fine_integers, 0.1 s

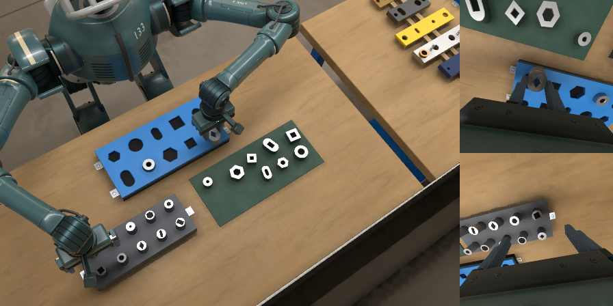R 556 -309 132, 0 0 -100, 1 -100 0, 110. L 400 125 89, 1 0 -100, 5 -100 0, 36. Base. Camera 882 -210 1253, -31 27 -91, 53 84 6
55585,-30857,13190,-31410,-140,53,11000,40011,12456,8880,-31370,-724,-111,3578,0,0,0

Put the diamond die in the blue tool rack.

55581,-30886,13156,-31417,-135,47,11000,37420,13453,7580,-31376,-313,26,0,-21,13,0
